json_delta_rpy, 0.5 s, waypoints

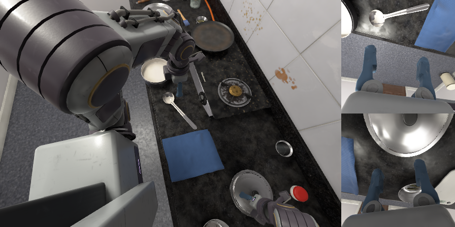R 449 -154 123, -1 0 -100, 51 -86 -1, 54. L 261 326 312, 0 0 -100, 0 -100 0, 72. Base. Camera 173 54 740, 8 35 -93, 97 -23 0

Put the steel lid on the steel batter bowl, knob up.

{"right": {"position": {"x": 72.2, "y": -0.9, "z": -44.5}, "rotation": {"roll": 0.0, "pitch": -0.6, "yaw": -0.8}}, "left": {"position": {"x": -0.1, "y": 0.2, "z": 0.0}, "rotation": {"roll": -0.1, "pitch": 0.0, "yaw": 0.0}}, "base": {"forward": 0.0, "left": -0.2, "turn_left": 0.0}}
